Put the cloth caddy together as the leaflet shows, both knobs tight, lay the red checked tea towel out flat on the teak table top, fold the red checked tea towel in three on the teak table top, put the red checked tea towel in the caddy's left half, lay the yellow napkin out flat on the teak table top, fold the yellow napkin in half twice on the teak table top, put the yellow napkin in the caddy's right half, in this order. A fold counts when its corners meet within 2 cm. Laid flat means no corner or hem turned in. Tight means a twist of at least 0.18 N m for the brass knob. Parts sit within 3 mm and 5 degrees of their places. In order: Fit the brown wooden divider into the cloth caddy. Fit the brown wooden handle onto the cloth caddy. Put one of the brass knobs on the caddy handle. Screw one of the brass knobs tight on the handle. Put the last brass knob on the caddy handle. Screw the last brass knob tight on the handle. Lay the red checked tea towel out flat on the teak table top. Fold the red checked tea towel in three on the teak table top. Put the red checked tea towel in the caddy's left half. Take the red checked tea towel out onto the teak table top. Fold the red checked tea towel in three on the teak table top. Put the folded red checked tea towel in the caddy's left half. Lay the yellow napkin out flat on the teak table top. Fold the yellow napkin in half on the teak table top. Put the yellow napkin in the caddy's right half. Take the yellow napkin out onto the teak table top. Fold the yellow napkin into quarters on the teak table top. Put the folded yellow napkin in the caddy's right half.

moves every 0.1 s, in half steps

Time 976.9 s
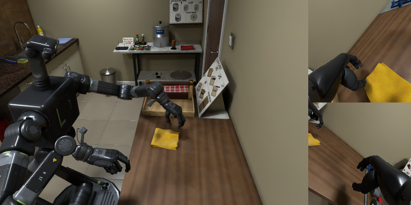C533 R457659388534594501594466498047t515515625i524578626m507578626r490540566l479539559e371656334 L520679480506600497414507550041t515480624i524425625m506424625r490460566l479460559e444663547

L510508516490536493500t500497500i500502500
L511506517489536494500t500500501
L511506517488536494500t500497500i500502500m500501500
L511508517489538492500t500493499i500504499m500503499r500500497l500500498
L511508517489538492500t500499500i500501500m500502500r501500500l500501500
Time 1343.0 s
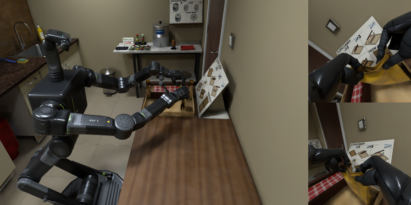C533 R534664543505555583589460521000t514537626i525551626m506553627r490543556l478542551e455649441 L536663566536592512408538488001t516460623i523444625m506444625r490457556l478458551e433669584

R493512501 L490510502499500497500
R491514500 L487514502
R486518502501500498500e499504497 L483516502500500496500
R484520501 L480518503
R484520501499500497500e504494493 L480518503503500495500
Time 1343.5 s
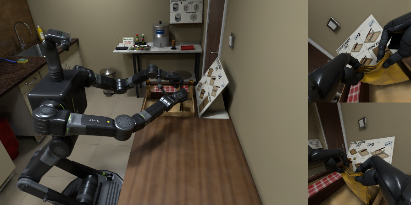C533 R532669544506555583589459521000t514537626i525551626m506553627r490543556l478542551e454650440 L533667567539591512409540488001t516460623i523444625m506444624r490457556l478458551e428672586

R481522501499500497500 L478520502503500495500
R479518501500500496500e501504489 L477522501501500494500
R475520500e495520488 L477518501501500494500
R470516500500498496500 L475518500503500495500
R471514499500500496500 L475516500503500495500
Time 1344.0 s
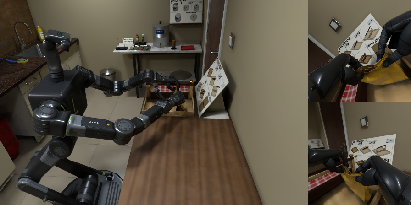C533 R528674544507555583587456522000t514537626i525551626m506553627r490543556l478542551e454653438 L528673567544589514411545489001t516460623i523444625m506444625r490457556l478458551e421677589

R472514497 L475516500503502495500
R474512498500500496500e481542497 L475516500
R474512502500500496500e485530499 L475516500502500496500
R474514502500500496500 L475514500501500494500
R472514501500500496500 L475514500501500494500
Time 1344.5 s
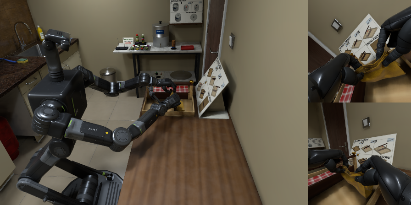C533 R522678545510555583586453521000t514537626i525551626m506553627r490543556l478542551e449665437 L522677568548587515413549490001t516459623i523444625m506444625r490457556l478458551e413681591

R473512500501500494500e481534497 L475512500501500494500
R472512501 L473512500501500494500
R472512501500500496500 L473512500501500494500
R471512503500500496500e482528500 L472514501501500494500
R471512503498500495500 L472514501501502494500
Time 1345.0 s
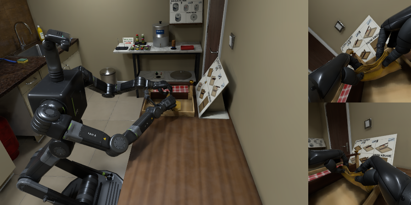C533 R515681546512555583584449521000t514537626i525551626m506553627r490543556l478542551e444673436 L516681569552584515416554490001t516459623i523444625m506444625r490457556l478458551e405684593

R472512501498500495500 L472512501501502494500
R472514501500500496500e482522500 L472510501
R472512501500500496500 L471510499502500496500
R472510501500500496500 L473510500502500496500
R470510502500500496500e482522500 L472512501500500496500
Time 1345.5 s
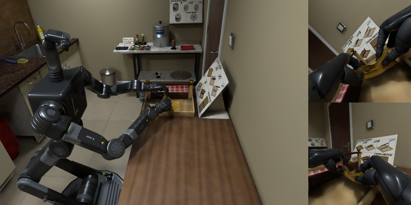C533 R509685546514555582582446521000t514537626i525551626m506553627r490543556l478542551e439680436 L510684569555582515418557492001t516459623i523444625m506444625r490457556l478458551e396686594

R471508503 L471510503500500496500
R475508500500500496500 L470510500
R478506500 L473506500502500496500
R482504500 L480506499
R486502502 L487502500
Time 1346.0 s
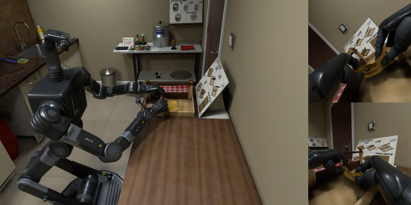C533 R504687547516555582580444521000t514537626i525551626m506553627r490543556l478542551e435684435 L504686570558580516420559492001t516459623i523444625m506444625r490457556l478458551e388687595

R491500500
hold
R498498499501500498500 L499498497
hold
hold
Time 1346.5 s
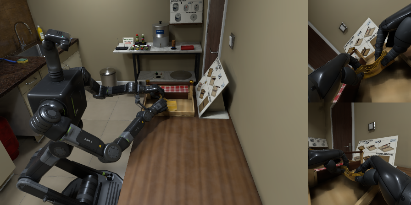C533 R503687547516554583580444521000t514537626i525551626m506553627r490543556l478542551e434685436 L503687570558580516420559492001t516459623i523444625m506444625r490457556l478458551e388687595

R499498497
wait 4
R501498498
hold
hold
hold
R494500499496498503500 L496502498
R491504500492496503500e520482488 L494504499
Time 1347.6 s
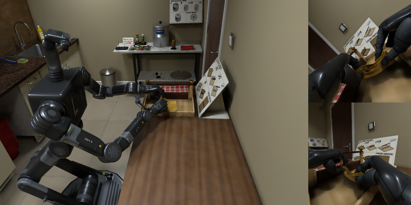C533 R503688547515555582580444522000t514537626i525551626m506553627r490543556l478542551e435685436 L503687570558580516420559492001t516459623i523444625m506444625r490457556l478458551e387688595

R489506499489496503500 L491506500
R489506499491496504500 L491506500499500502500e492496507
R488506501490496506500 L491508500
R487506502491496504500 L492508498
R490504502491496504500 L492506498501500503500
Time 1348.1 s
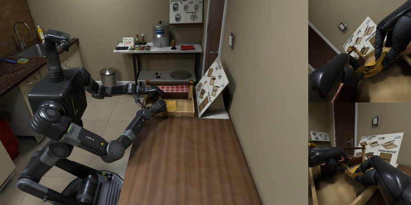C533 R501690548511562578581450529000t514537626i525551626m506553627r490543556l478542551e439680433 L501690570557581515419558491001t516459623i523444625m506444625r490457556l478458551e385688595

R489506499491496504500 L490506497
R489506499489496503500 L489506499
R490506497491496504500 L492508498
R495502497494496503500
L498500499
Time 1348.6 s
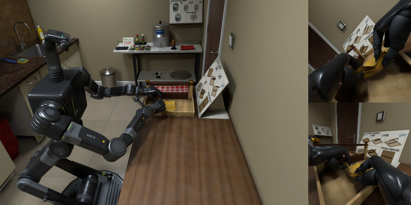C533 R498692548506568573582455535000t514537626i525551626m506553627r490543556l478542551e443676432 L500692570556582515419557492001t516459623i523444625m506444625r490457556l478458551e383688595

L498498499
R498498499
hold
hold
R503494499500502500500t502519494i497492497m500492495r500499501l500500501 L501494498499498502500t501493498r500500501
R507492499t501513496i498496498m500495496r500498503l501498502 L503492499501498503500t500499500i500501500m500501500r500501502l500501501
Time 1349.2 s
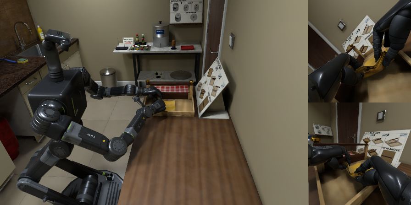C533 R499692548506568573582455536000t514537626i525551626m506553627r490543556l478542551e443675432 L500692570555582515418557491001t516460623i523444625m506444625r490457556l478458551e384688595

R511492501t501502498i499505500m500504498r500499505l501498505 L504490500t499510501i500492500m501492500r500501505l501502506
R508492502t501493499i500512500m499511499r500498505l501498507 L504492500t499513502i500490501m501490501r500502505l501502507
Rt501488498i499516500m499514499r500499504l500499506 L500494500t500513501i500490500r500501504
R494496499t500488499i499513499r500500502 L492496498t500506500l500500504
R488498498t500494500i499506500m500505500r500500502l500500502 L485496499t500502500i500499500r500500502l500500502
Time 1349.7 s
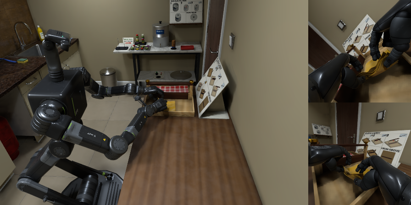C533 R500691548506569573582455535023t515528624i524566626m506566625r490541563l479539558e444674433 L500691571555582516418556491024t515473624i523434625m507434626r490459562l479461558e385687596

R482496500t500499500i500500499m501500500r500500502 L482496500r500500502
R480496499i500499500m500499500r500500502 L482498500r500500502
R480496499i500499500m500499500r500500502 L480496499r500500502
R480498499 L480496499
R480498499r500499501 L482496500r500501501
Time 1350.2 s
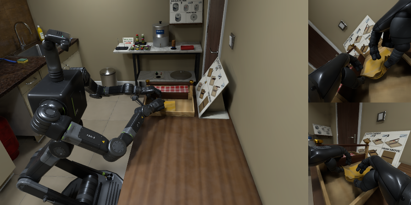C533 R496691549506568573582455535025t515527624i524567625m506566625r490541565l479539560e442677432 L496690571555582516418556491024t515473625i523434625m507434626r490459565l479461560e381687597

R480498499 L482498500r500501501
R482496500 L482498500
R482498500 L482498500
R480498499 L482496500e485492508
R483490493 L484488496
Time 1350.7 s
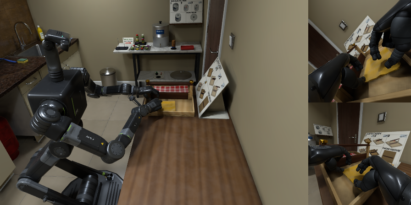C533 R491691549506569573582455535025t515527624i524567625m506566625r490540566l479539560e439680432 L492690571555582516418556491024t515473625i523434625m507434626r490460566l479461560e377686598

R485478490 L488480494
R490474486 L491474491
R490472484e508490484 L493472492
R490472484 L493472492
R491472486 L491476491
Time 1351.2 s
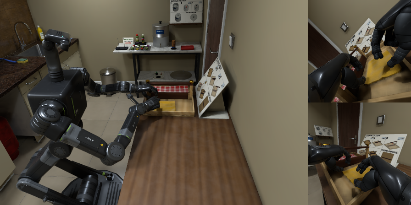C533 R489686546506568573582455535025t515527624i524567625m506566625r490540566l479539560e440679428 L490685570555582516418556491024t515473625i523434625m507434626r490460566l479461560e377684599

R493480492 L494484495
L497492496
R499498497
hold
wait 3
L501498498
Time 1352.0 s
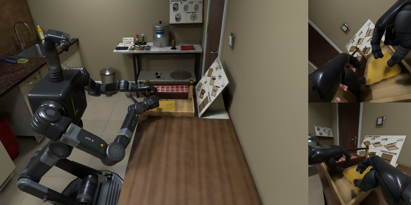C533 R488684545506568573582455535025t515527624i524567625m506566625r490540566l479539560e441678427 L489683569555582516418556491024t515473625i523434625m507434626r490460566l479461560e378684600

hold
hold
hold
R497490492499500497500t500499500i500501500m500501500 L498490495498500499500t500501500i500499500m500499500
R495480484496500498500t500497500i500504500m500504500 L496482491497500501500t500502500i500497500m500497500
R492468471493500496500 L494472486495502502500t500503500
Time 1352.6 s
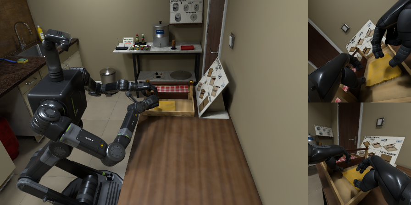C533 R487681543507570572582455536029t515525624i524569625m506569625r490540566l479539560e441678426 L489681568554583515418556490027t515474625i523432625m507432626r490460566l479461560e379684600

R492460464491500495500t500497500 L494466481494502503500t500502500
R490454454491500495500t500495500i500504500m500504500 L494460477494504503500t500504500i500496500m500496500e528484512
R489454447491500495500t500497500i500502500m500503500e521460455 L496458473494504503500t500502500i500498500m500498500
R489456443489498494500t500494500i500506500m500506500 L494460472492504503500t500505500i500495500m500495500
R488460440488500494500t500497500i500502500m500502500 L493464469491504504500t500502500i500498500m500498500
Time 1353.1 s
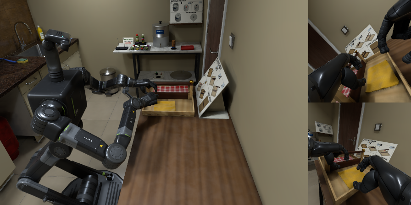C533 R486671531510575565580455540040t515519624i524575625m506575625r490540566l479539560e445670415 L488672562553585508416553489037t515479625i523427625m507427626r490460566l479461560e385681602

R488466440484504492500t500493500i500507500m500507500 L493468467495504504500t500506500i500494500m500494500
R489470438483510489500t500498500i500502500m500502500 L495470466498506504500t500502500i500499500m500499500
R489474438482514486500t500493500i500507500m500507500 L497472467500508504500t500507500i500494500m500494500
R489478438482514486500t500498500i500502500m500501500 L500472466500508504500t501502500i500499500m499499500
R490480436481514485500t500493500i500507500m500507500 L500474466500506504500t501506500i500493500m499493500
